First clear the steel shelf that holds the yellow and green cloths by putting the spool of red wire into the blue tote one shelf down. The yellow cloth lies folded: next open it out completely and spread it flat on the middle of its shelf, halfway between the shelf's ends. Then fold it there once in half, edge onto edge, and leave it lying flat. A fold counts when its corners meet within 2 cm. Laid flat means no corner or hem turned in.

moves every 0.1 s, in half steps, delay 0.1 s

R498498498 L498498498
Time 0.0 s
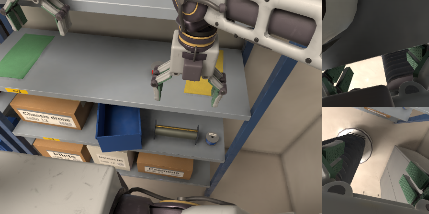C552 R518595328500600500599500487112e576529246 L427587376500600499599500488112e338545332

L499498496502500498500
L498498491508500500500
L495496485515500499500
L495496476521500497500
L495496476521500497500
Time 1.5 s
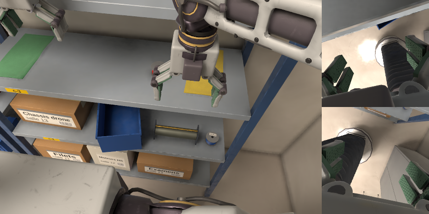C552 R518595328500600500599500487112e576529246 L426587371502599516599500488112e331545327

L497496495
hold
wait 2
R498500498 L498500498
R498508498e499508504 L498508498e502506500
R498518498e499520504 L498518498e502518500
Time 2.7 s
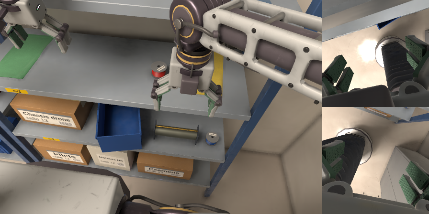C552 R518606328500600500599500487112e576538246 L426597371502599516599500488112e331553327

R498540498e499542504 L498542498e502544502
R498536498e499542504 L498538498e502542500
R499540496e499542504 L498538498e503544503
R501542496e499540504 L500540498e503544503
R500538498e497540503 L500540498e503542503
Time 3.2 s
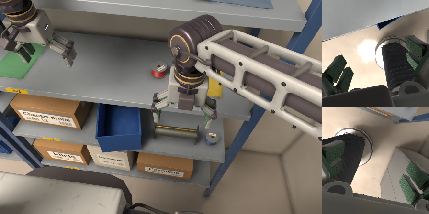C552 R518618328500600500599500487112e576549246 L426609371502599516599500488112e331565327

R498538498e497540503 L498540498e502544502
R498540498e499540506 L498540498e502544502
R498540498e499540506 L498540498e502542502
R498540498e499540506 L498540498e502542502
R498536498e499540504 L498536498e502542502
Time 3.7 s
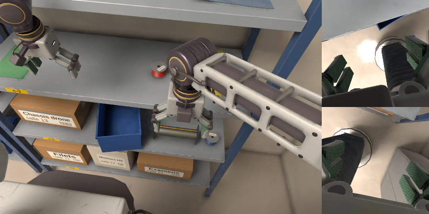C552 R518629328500600500599500487112e576560246 L426621371502599516599500488112e331576327

R498538498e499540504 L498536498e502542502
R498538498e497540503 L498538498e502542502
R498540498e497540503 L498540498e502542502
R500540498e499542504 L498542498e502544502
R500540498e499542504 L498540498e502544502
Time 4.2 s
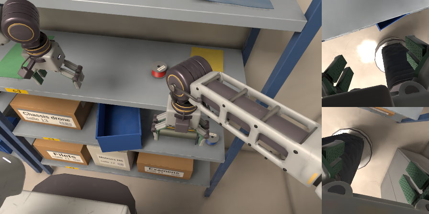C552 R518640328500600500599500487112e576571246 L426631371502599516599500488112e331587327

R498538498e499540504 L498538498e502542502
R498538498e499540504 L498538498e502542502
R498534498e497538503 L498534498e504540501
R498526498e496538501 L500526498e504538501
R498514498e498524502 L500514498e504524501
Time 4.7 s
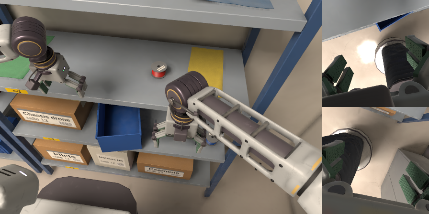C552 R518651328500600500599500487112e576582246 L426642371502599516599500488112e331598327

R500504498 L498504498
hold
hold
hold
hold
L504500499504502499500
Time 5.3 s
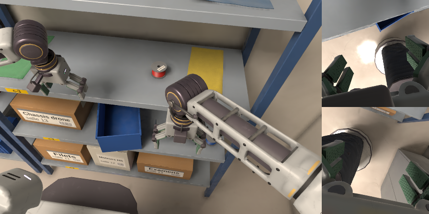C552 R518652328500600500599500487112e576586246 L426643371502599516599500488112e331601327

L510500502509502498500
L517502506515504497500
L522502511521506497500
L533502516526508495500
L543502520528512494500
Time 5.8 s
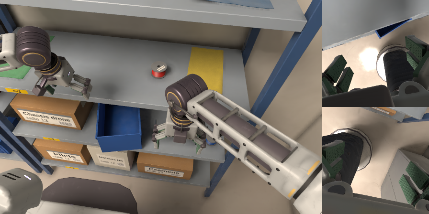C552 R518652328500600500599500487112e576586246 L430644373505596528599500484112e332601327

L555504527526514494500
L565502531522516495494e536490520
L576500535517518496500e549490527
L587498540513520495492e558494534
L591498541512522494500e563500537
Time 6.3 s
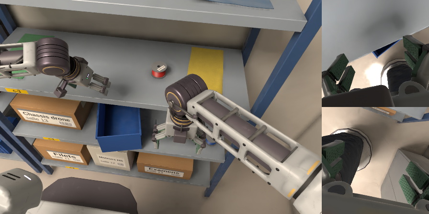C552 R518652328500600500599500487112e576586246 L446645382513589544596500471105e340599331

L593496543510522494496e566502535
L593496541510522494500e568506534
L595496544509524496496e570510534
L593496543509524496500e571512530
L591498543508522494497e570514528
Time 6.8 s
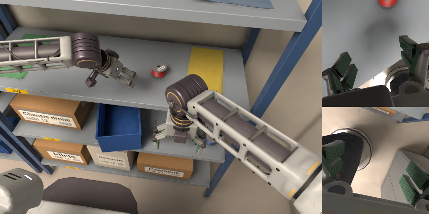C552 R518652328500600500599500487112e576586246 L471645394526585547588500452096e357599340

L578498536508518494500
L565496529507516495500
L547496521507512497500
L528496512505508497500
L511496507
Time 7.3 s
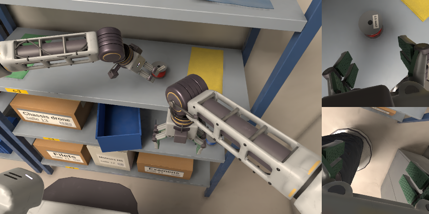C552 R518652328500600500599500487112e576586246 L489645402534581547580501440093e372602346

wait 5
L498498500
hold
hold
L496496499
hold
L498496500
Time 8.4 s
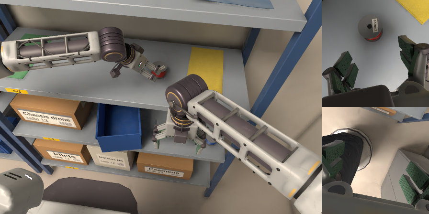C552 R518652328500600500599500487112e576586246 L490645403535581547580500440093e373603346

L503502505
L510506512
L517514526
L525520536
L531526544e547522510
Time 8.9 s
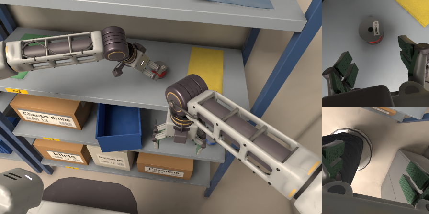C552 R518652328500600500599500487112e576586246 L492646406535581547580500440093e376605347

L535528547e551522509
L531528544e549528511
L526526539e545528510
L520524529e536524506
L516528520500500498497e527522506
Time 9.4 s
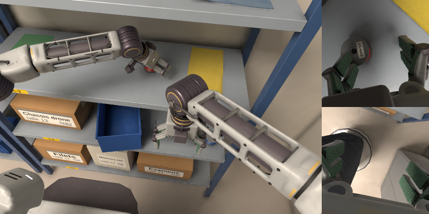C552 R518652328500600500599500487112e576586246 L500653418535581547580501440094e388610350

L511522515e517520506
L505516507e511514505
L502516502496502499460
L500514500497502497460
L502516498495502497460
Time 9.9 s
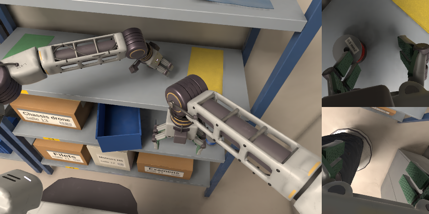C552 R518652328500600500599500487112e576586246 L502655422534580549580503440087e392612350

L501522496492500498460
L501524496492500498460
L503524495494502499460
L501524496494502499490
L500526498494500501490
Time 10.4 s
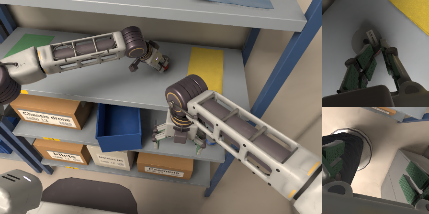C552 R518652328500600500599500487112e576586246 L503654422536579549580502439023e391612350

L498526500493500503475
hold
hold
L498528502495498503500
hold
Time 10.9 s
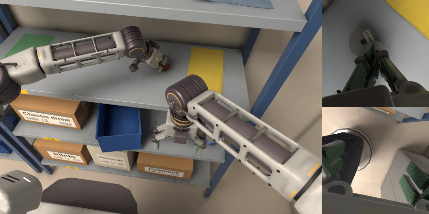C552 R518652328500600500599500487112e576586246 L504654421537579548579500438001e391612350

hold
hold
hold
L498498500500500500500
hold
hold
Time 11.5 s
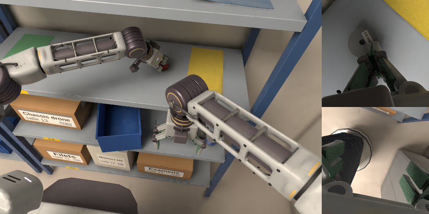C552 R518652328500600500599500487112e576586246 L504654421537579549579501439000e391612350

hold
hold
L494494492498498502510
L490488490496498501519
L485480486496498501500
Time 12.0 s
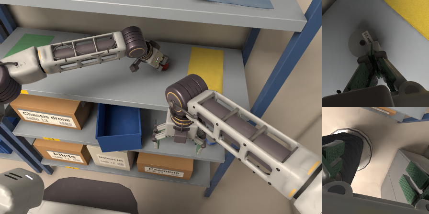C552 R518652328500600500599500487112e576586246 L504654421537579549579501439000e391612350

L481476485495498503530
L482478490
L482486496500498502536
L481490502500500500500
L481492502500500500536
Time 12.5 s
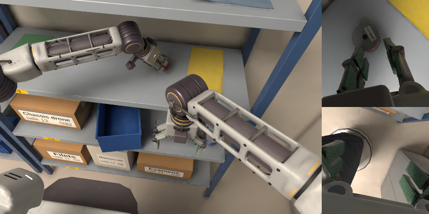C552 R518652328500600500599500487112e576586246 L500650419535581547580500440051e389610350

L481492502
L482492500500500500524
L484492500
L487494501
hold
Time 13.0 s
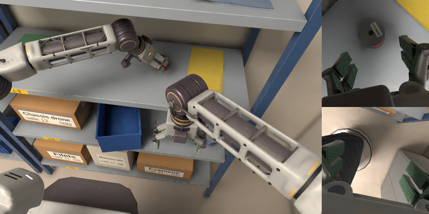C552 R518652328500600500599500487112e576586246 L496649420535581547580500440096e385610350

hold
hold
L503500505
L510504512e522504501
L519514525e536512502
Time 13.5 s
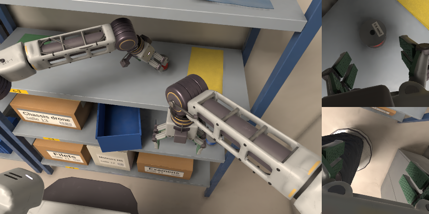C552 R518652328500600500599500487112e576586246 L496649420535581547580500440096e385610350

L527518535
L531524538
L531524538
L524522530
L516518520
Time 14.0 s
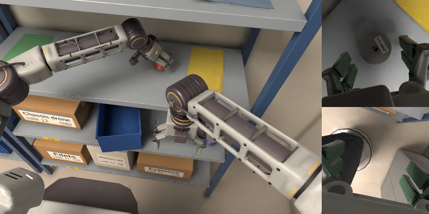C552 R518652328500600500599500487112e576586246 L503654429534582546580500440096e397615351

L508512510
L503506507
L500500502
hold
hold
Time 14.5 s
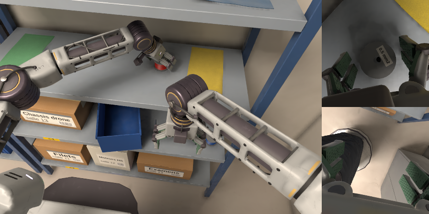C552 R518652328500600500599500487112e576586246 L506658433534581547580500440096e402618351

hold
L498498498500500498460
L498498498500500500460
L497496497500500500460
L497496497500500500460
L497496497500500500460
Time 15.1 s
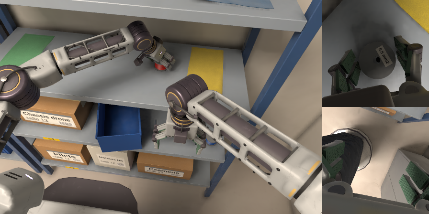C552 R518652328500600500599500487112e576586246 L506658433535581547580500440072e402618351

L497496497500500500490
L497494497500500500490
L495488495500500500490
L489480485
L479474475500498500500
L466472460498494500500e460470497
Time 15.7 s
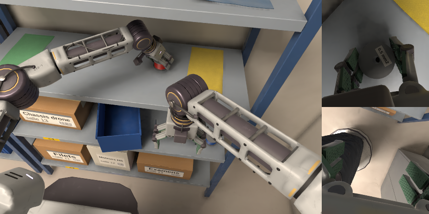C552 R518652328500600500599500487112e576586246 L505657432535581547580500440065e400617351

L455474447496490501500
L443478434496488501500
L435488422495486503500
L431494417493484503500e431466487
L429496414493482505500e436466484
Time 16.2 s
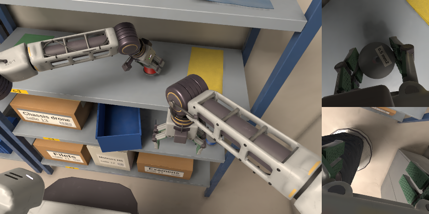C552 R518652328500600500599500487112e576586246 L494652418530582548585499448065e384608349

L427496414493482505500e438470482
L427496414493482505500e441474481
L427498416491482504500e444478477
L429496416491482504500e446480476
L429498414493480505500e448482476
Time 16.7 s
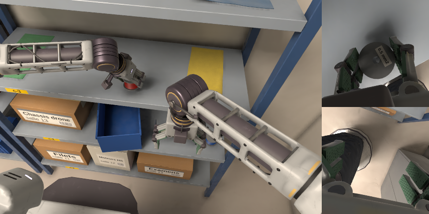C552 R518652328500600500599500487112e576586246 L476652396521585548592499462065e366600343

L429496414493480503500e448484474
L427496414493482503500e449486472
L427498416493482505500e451488473
L432498419493482505500e457490474
L442498430493484503500e464494478
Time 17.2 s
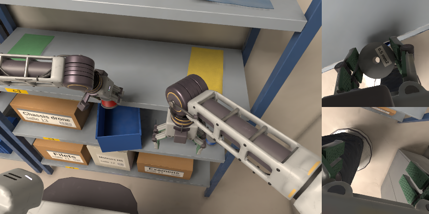C552 R518652328500600500599500487112e576586246 L458652374511588546597499478065e351596336

L456496447495488503500e473496482
L469496462495492503500e482496488
L481496477
hold
hold
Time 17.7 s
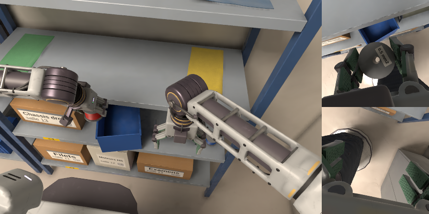C552 R518652328500600500599500487112e576586246 L447651361506590543599500487065e344594331

hold
hold
L498512500504500499500
L498530502511500498500
L499558506521498497500
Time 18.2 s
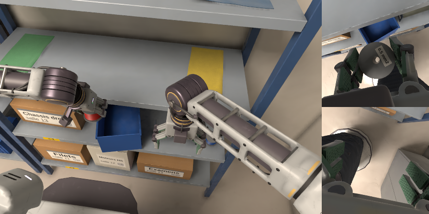C552 R518652328500600500599500487112e576586246 L447652361505590544599500487065e344594331

L498576510528498496500
L498590516532500495500e520512519
L501592523534500495500e531514525
L503586533536500494500e542520534
L504582546536498494500e549528540
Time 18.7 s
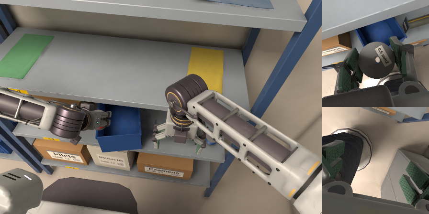C552 R518652328500600500599500487112e576586246 L447673366507576564599501488065e348597335

L505572561536498494500e554534541
L507566571536498496500e556542541
L508558582538498496500e559546540
L507554588538496496500e559552538
L508546592538496494500e558554534
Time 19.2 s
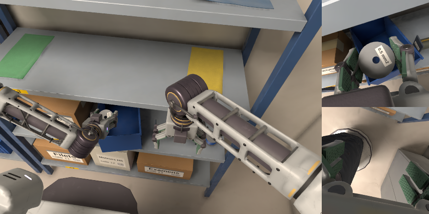C552 R518652328500600500599500487112e576586246 L449692382508552585599501490065e362606346

L508534594538496496500e551556530
L509516598538496496500e531572527
L509496598535494498500e501588525
L505480595531492497500e483594519
L504474593529492498500e491576512
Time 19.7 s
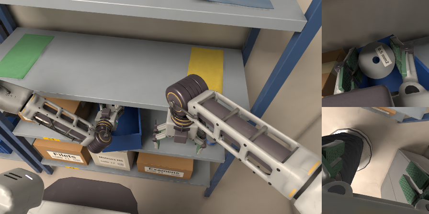C552 R518652328500600500599500487112e576586246 L452700407506521598600501494065e371623354

L502492574515494499500e496564507
L501520549500498500500e499546504
L498550526484500500500
L498572508471502502500
L498582500463502502500e496528501
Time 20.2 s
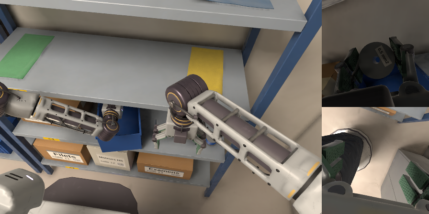C552 R518652328500600500599500487112e576587246 L453704424502515599600501498065e370638355

L498586498461502501500e500524502
L498586498463502500500e502518502
L499588496461502499500e502522500
L499586496461502501500e504526499
Re499494506 L499582496461502501500e506526499
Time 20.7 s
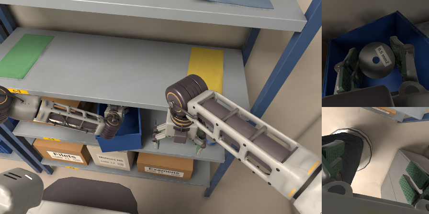C552 R518652328500600500599500487112e576586246 L453727424503546589600501497065e369644356

L499576496465504500500e508524500
L497580493467504501500e512530501
L498550498475502501500e514518501
L497540495479500501500e514518501
L498524498488500499500e510512500
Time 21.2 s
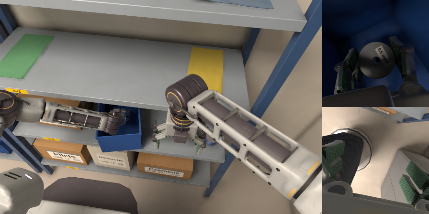C552 R518652328500600500599500487112e576586246 L453747423503571571600501495065e372651356

L498512498494500499500
L498502498498502500500
hold
L498496500500500500500
hold
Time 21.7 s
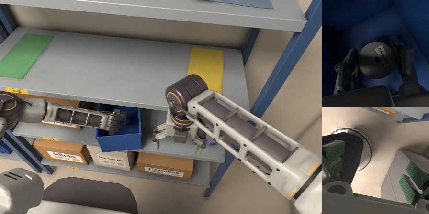C552 R518652328500600500599500487112e576586246 L453751423504575566600500494065e372652356

L498496498
hold
L498496498500500500517
L498496500
L498494500
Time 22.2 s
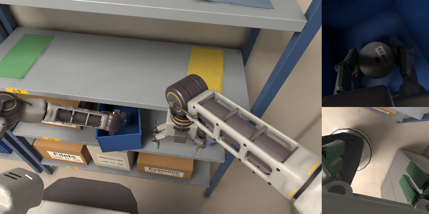C552 R518652328500600500599500487112e576586246 L453751423504575566600500494066e373652356

L498494500
L498490500502500500500
L498482500504500499500
L498466500511500498500
L498446500516498500500
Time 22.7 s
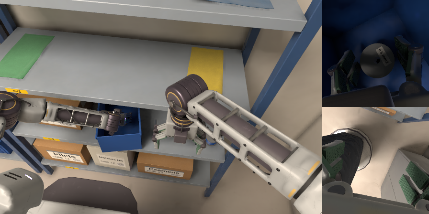C552 R518652328500600500599500487112e576586246 L453750423504574567600500494082e372651356

L500430500523498499500e490472500
L500422500529498498500e496470501
L498416502533498499500e496472501
L498414500537498498500e494480501
L498412502539498499500e500480500
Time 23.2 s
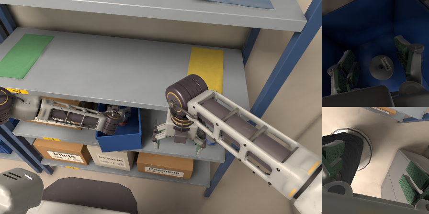C552 R518652328500600500599500487112e576586246 L453732423503558581600500496082e369644356

L498410502539498499500
L498414502539496499500
L498412502539496499500e510484500
Re497498505 L496414499539498499497e510482500
L496420491535498500500e510482500
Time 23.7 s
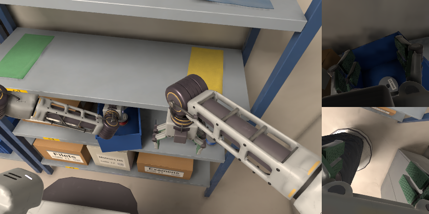C552 R518652328500600500599500487112e576586246 L453710424502527596600500498082e369639355

L495434478527498498484
L494468454510502500500
L491494430494504501477e474490496
L488512409479506501500e471488493
L488516399469506501484e463484492
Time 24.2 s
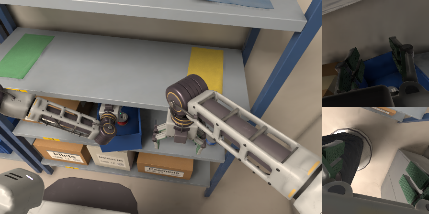C552 R518652328500600500599500487112e576586246 L452698415504512599600500496058e366635355

L487506395465506502500e458480488
L488478397462506504500e456468484
L488462399460506503500e455462480
L487448401460504503500e456458478
L488440405460502505500e460460479
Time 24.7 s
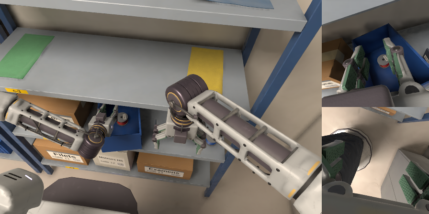C552 R518652328500600500599500487112e576586246 L450696389508542591600500491042e356628351

L489434411460502505500e464460476
L491428422462502506500e466458476
L493422433462502506500e468462477
L491416447460502505500e471466475
L488420460460502505500e472472477
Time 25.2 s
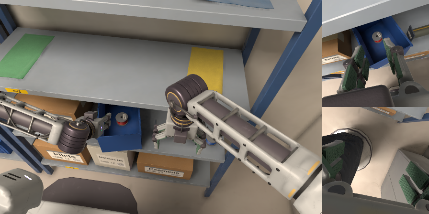C552 R518652328500600500599500487112e576586246 L448679368508570571599500488042e347617345

L484430472460502505500e478482481
L481440477458500505500e481490485
L478448481458500505500
L479450483460500505500
L479454485462500506500
